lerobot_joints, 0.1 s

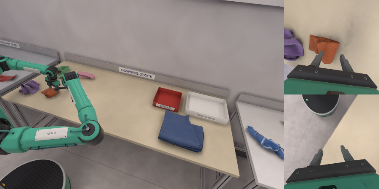R joints 100 59 -79 121 -75 104 -80, 469 -269 198, 1 1 -100, 59 81 1, 61. L joints 95 33 -97 101 -92 102 73, 575 181 68, -2 30 -95, 10 -95 -30, 58. Torso joints 530. Base. Camera 12 -966 901, 70 35 -62, 49 -87 7
{"right_j1.pos": 100.2, "right_j2.pos": 59.0, "right_j3.pos": -78.9, "right_j4.pos": 120.6, "right_j5.pos": -75.4, "right_j6.pos": 103.7, "right_j7.pos": -79.9, "right_grip.pos": 55, "left_j1.pos": 95.0, "left_j2.pos": 33.1, "left_j3.pos": -96.7, "left_j4.pos": 100.7, "left_j5.pos": -92.2, "left_j6.pos": 101.8, "left_j7.pos": 72.8, "left_grip.pos": 53, "t1.pos": 529.6, "forward.pos": 0.0, "left.pos": 0.0, "turn_left.pos": 0.0}

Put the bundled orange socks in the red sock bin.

{"right_j1.pos": 100.3, "right_j2.pos": 58.9, "right_j3.pos": -78.8, "right_j4.pos": 120.5, "right_j5.pos": -75.3, "right_j6.pos": 103.8, "right_j7.pos": -79.9, "right_grip.pos": 55, "left_j1.pos": 96.7, "left_j2.pos": 31.5, "left_j3.pos": -100.7, "left_j4.pos": 100.0, "left_j5.pos": -91.8, "left_j6.pos": 100.4, "left_j7.pos": 73.0, "left_grip.pos": 53, "t1.pos": 528.4, "forward.pos": 0.0, "left.pos": 0.0, "turn_left.pos": 0.0}
